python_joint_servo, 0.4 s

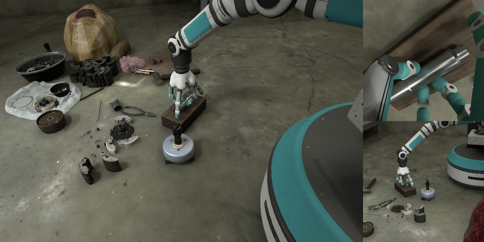R joints 55 80 49 0 51 -16, 455 -570 82, 0 0 -100, 77 -64 0, 25, tips 0 -22 146, 89 -29 145, 12 15 147, -12 16 146, -94 -30 144. Torso joints 70. Camera 513 219 686, -4 -74 -67, -99 10 -5
arm.servo_j([0.964, 1.401, 0.849, -0.001, 0.894, -0.273])
arm.gripper.move(0.025)
arm.move_thumb(0.000, -0.022, 0.146)
arm.move_index(0.089, -0.029, 0.145)
arm.move_middle(0.012, 0.015, 0.147)
arm.move_ring(-0.012, 0.016, 0.146)
arm.move_little(-0.094, -0.030, 0.144)
torso.move(0.070)

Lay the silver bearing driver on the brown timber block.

arm.servo_j([0.965, 1.411, 0.843, -0.001, 0.890, -0.274])
arm.gripper.move(0.010)
arm.move_thumb(0.000, -0.015, 0.143)
arm.move_middle(0.013, 0.011, 0.146)
arm.move_ring(-0.013, 0.013, 0.145)
arm.move_little(-0.094, -0.031, 0.143)
